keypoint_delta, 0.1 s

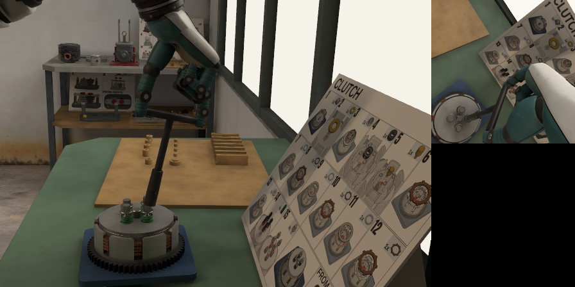R -54 153 678, -21 97 -11, 85 24 46, 51, tips 16 2 125, 15 92 126, 7 45 62, -10 43 56, -22 42 51. Base. Camera 1175, 1 28 96, 100 -4 0

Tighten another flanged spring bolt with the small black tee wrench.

R496500497513503508487496494t501515501i501486501m500500500r500500500l501499500 B500500500
